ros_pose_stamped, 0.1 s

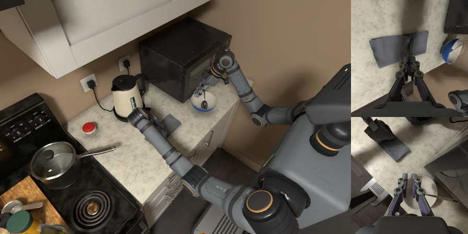R 564 -212 1081, 33 34 -88, 71 -70 0, 10. L 604 36 999, 3 -54 -84, 0 -84 54, 3. Camera 181 463 1816, 38 -50 -78, -76 -65 4
right_pose: {position: {x: 0.5641, y: -0.2120, z: 1.0807}, orientation: {x: -0.896, y: -0.372, z: -0.224, w: 0.095}}
right_gripper: {position: 0.0099}
left_pose: {position: {x: 0.6036, y: 0.0355, z: 0.9989}, orientation: {x: 0.959, y: 0.004, z: 0.014, w: 0.283}}
left_gripper: {position: 0.0034}

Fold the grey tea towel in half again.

right_pose: {position: {x: 0.5640, y: -0.2121, z: 1.0807}, orientation: {x: -0.896, y: -0.372, z: -0.224, w: 0.094}}
left_pose: {position: {x: 0.6033, y: 0.0560, z: 0.9739}, orientation: {x: 0.964, y: 0.003, z: 0.014, w: 0.266}}
left_gripper: {position: 0.0059}
